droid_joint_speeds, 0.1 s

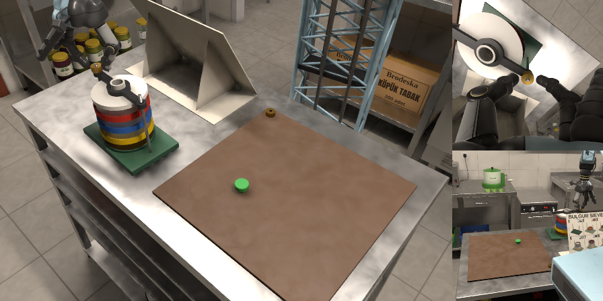R joints 12 54 -23 75 22 55 33, 796 -344 209, 0 0 -100, 31 -95 0, 34, tips 0 -30 176, 30 125 157, 0 28 178, -30 123 159. Torso joints 667. Base. Camera 1326 393 718, -60 -40 -69, -55 84 -1

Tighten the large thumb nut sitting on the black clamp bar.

[0.25, -0.05, 0.42, -0.03, -0.41, -0.01, -1.56, 0.77, 0.000, 0.000, 0.000, 0.000, 0.000, 0.000, 0.000, 0.000, 0.000, 0.000, 0.000, 0.000, 0.000, 0.000, 0.000, 0.00]
